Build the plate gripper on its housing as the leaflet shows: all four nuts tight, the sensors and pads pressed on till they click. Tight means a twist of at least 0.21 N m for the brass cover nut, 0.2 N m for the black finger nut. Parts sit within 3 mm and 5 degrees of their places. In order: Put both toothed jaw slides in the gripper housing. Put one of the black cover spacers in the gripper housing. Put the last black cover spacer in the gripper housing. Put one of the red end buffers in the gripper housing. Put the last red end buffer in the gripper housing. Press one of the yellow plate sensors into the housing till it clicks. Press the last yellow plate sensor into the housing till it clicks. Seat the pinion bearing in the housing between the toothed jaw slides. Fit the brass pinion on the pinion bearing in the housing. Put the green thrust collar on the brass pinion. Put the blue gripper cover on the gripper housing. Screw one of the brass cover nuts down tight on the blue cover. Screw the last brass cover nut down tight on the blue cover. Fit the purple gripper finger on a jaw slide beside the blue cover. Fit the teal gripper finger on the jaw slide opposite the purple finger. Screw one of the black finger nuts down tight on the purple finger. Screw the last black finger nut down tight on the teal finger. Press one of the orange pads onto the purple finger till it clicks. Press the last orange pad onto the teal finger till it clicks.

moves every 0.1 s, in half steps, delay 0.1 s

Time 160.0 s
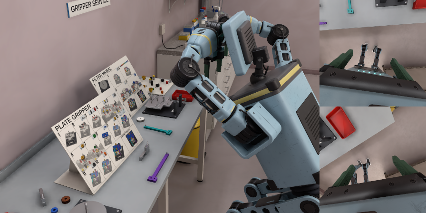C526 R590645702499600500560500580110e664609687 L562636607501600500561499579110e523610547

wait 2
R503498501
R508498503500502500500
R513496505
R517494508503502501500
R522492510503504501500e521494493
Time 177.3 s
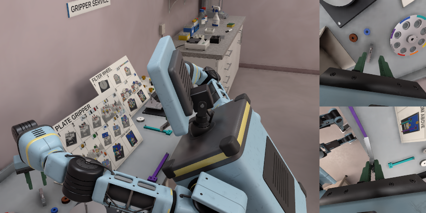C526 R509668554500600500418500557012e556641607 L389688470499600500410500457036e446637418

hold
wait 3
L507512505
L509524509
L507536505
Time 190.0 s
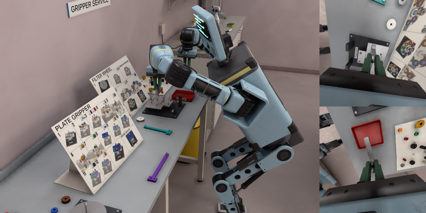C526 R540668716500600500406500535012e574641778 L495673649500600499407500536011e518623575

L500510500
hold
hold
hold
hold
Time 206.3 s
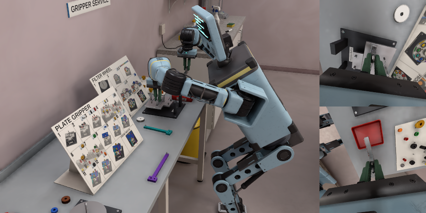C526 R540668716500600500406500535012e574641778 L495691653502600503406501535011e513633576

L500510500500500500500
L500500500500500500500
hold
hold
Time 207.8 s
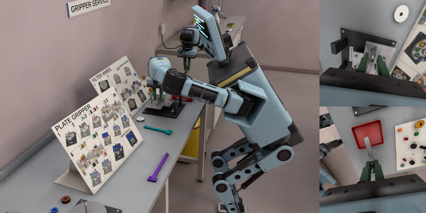C526 R540668716500600500406500535012e574641778 L495689652502600504406500535025e513632575

R474500479 L503442494
R454502462 L511438471
R435504450 L525446443498500500500
R425506439 L534462419
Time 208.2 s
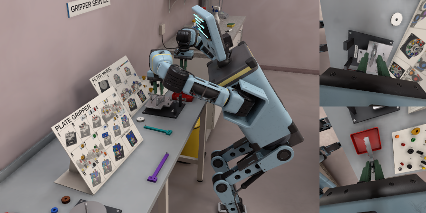C526 R533668710500600500406500535012e567640775 L497677648502600503406500535025e515628573

R419506434498498502500e426486443 L539480408498500500503e525486410
R416506431e429486437 L542490404e532490403
R416506431e432490431 L542492402498500500500
R414506431e436492428 L542492402
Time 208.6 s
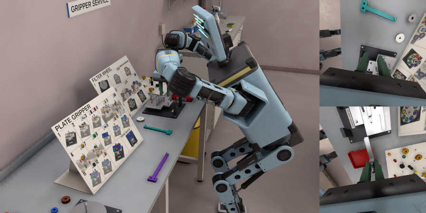C526 R515670695500600500406500535012e551637763 L506673628501600502406500535028e521624554

R415506433 L542492404e533526411
R426510441 L542492404498500500500e534536413
R439520452 L540492402496500500504e546526417
R461524469 L542492404
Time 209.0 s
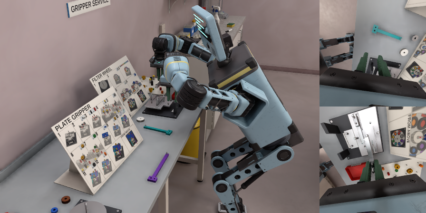C526 R498672682500600500406500535012e538636747 L515671607500600502406500535028e529629534

R483520488 L541492406
R496514498 L536492416
L531494429498500498500
L522496450
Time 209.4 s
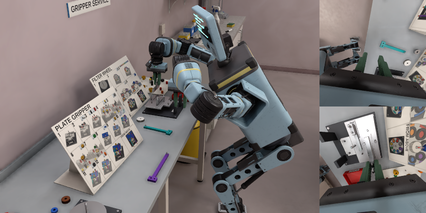C526 R494676679499600500406499535012e535638742 L523669587500600501406500535032e542634517

L514498469
L506498485498500500500
hold
hold
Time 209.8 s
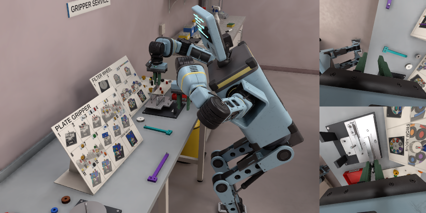C526 R494676679499600500406499535012e535638742 L526668581501600500406501535032e548638511

hold
R498502500
R496506502
R496508502
R498510500
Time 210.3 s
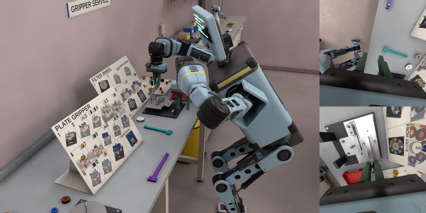C526 R493677679499600500406499535012e534639742 L525668581501600500406501535032e548637511

R500510500
R500510500
R500510500
R500510500
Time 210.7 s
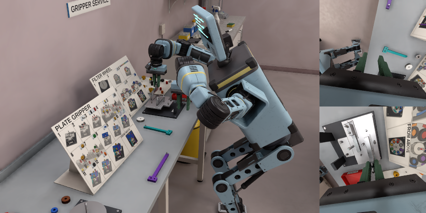C526 R493680679499600500406499535012e534640743 L525668581501600500406501535032e548637511

R500510500
R500510500
R500510500
R500508500
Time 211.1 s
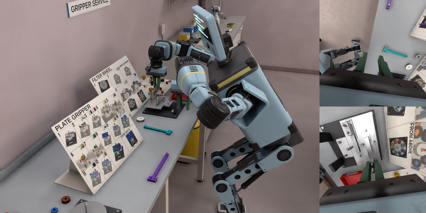C526 R493682679499600500406499535012e534642743 L525668581501600500406501535032e548637511

R500510500
R500510500
R502510500
R502510500
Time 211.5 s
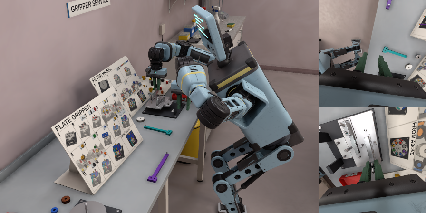C526 R493685679499600500406499535012e534643743 L525668581501600500406501535032e548637511

R500510500
R498510500
R500510500
R500510500
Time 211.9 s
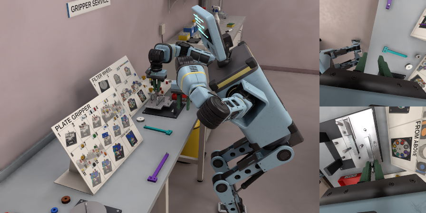C526 R493687679499600500406499535012e534644744 L525668581501600500406501535032e548637511

R500510500 L502500500
R500510498
R500510498
R500510500
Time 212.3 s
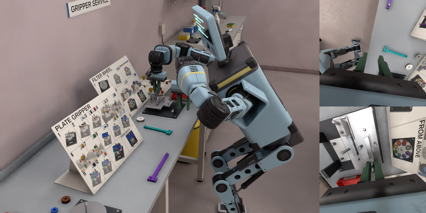C526 R493690679499600500406499535012e534646744 L526669581501600500406501535032e548637511

R500508500
R500508500
R500506500
hold
hold
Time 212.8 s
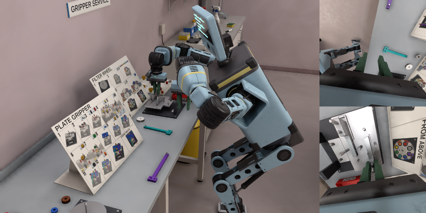C526 R493691679499600500406499535012e533647744 L526669581501600500406501535032e548637511

R500502500
R500500500
hold
R500500500500500500514
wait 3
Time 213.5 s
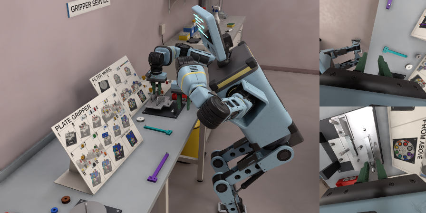C526 R493691679499600500406499535026e533647744 L526669581501600500406501535032e548637511

R500498500
R500486500e502486498
R500470502
R500452504
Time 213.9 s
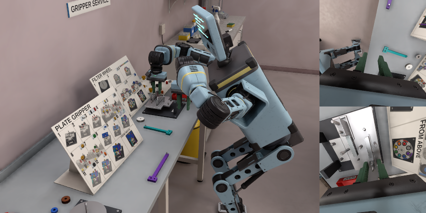C526 R493689679499600500406499535026e534645744 L526668581501600500406501535032e548637511

R498442514500502500500
R495442544500508500500
R491454575500516500500
R487474595500522500500e538488551
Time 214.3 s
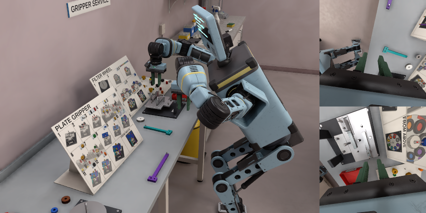C526 R492677686499600500408499539026e536640745 L526669581501600500406501535032e548637511

R488492603500526500500
R488500603500530500500
R486504603500532500500
R485506605500532500500
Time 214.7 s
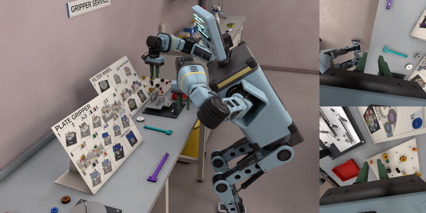C526 R490675708499600499418500557026e544640757 L526669581501600500406501535032e548637511

R487506605502534500500e536504537
R487504605502534500500
R485504605500532500500
R486506603500530498500
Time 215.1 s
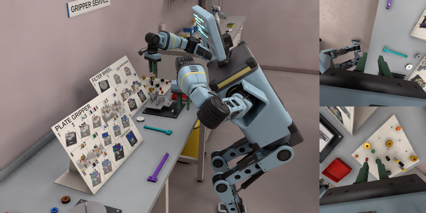C526 R487676732499600500435500576026e552642765 L526668581501600500406501535032e548637511

R486506603500530500500
R488508603500528500500e518502514
R488516601502524500500
R489534591502516500500
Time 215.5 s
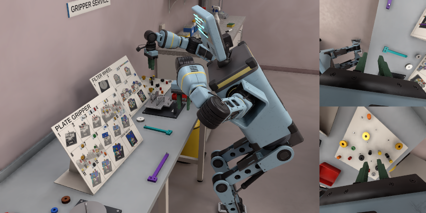C526 R484678755500600499453501588026e556644769 L526668581501600500406501535032e548637511

R489554575500508500500
R493564545500504500500
R498564516
R500548502
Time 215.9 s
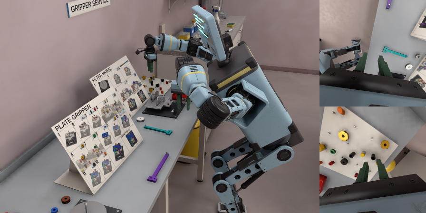C526 R482690768500600499459501591026e557649771 L526669581501600500406501535032e548637511

R500528500
R500512498
R500504498
hold
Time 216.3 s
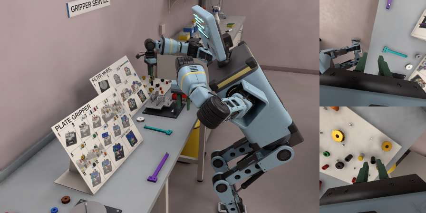C526 R482695768500600499459500591026e558652772 L526668581501600500406501535032e548637511

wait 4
R502508502
R503518504502500502500
R503528504e507504507
R502530502
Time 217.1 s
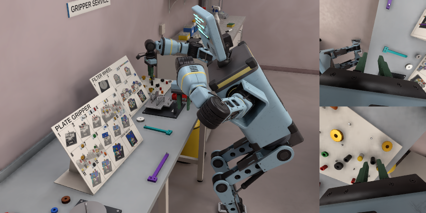C526 R482697769499600500459500591026e559653773 L526669581501600500406501535032e548637511

R500520500
R500514500
hold
hold
